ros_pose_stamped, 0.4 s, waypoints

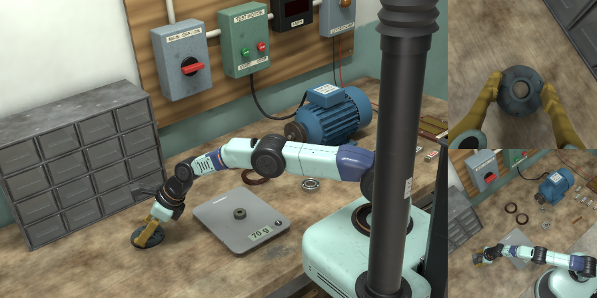R 491 341 24, 41 45 -79, 74 -67 0, 64. Camera -406 611 758, 75 -43 -50, -55 -83 -11
pose: {position: {x: 0.4912, y: 0.3407, z: 0.0244}, orientation: {x: -0.864, y: -0.385, z: -0.297, w: 0.131}}
gripper: {position: 0.0642}

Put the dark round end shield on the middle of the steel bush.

pose: {position: {x: 0.4913, y: 0.3409, z: 0.0244}, orientation: {x: -0.864, y: -0.385, z: -0.297, w: 0.131}}
gripper: {position: 0.0000}
